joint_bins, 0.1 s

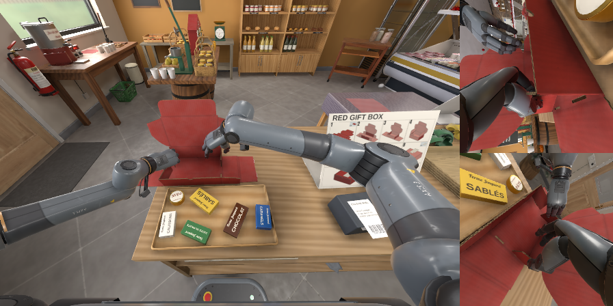R joints 67 41 -65 103 71 -60 -27, 579 40 926, 35 -14 -92, -5 98 -17, 54, tips 17 26 124, 29 106 123, 6 87 124, -15 79 121. L joints 20 80 -53 110 -31 -10 49, 587 254 872, 73 20 -65, -37 92 -14, 0, tips 17 -39 122, 24 -49 124, 6 -45 63, -14 -43 56. Torso joints 625. Base. Head 0 46. Camera 129 -1 1381, 70 0 -72, 0 -100 0

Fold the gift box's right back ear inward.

126 126 126 126 126 130 127 143 128 128 128 128 128 128 128 128 128 128 128 128 128 128 128 128 128 128 128 0 128 128 128 128 128 128 128 128 128 128 128 128 128 128 128 128 128 128
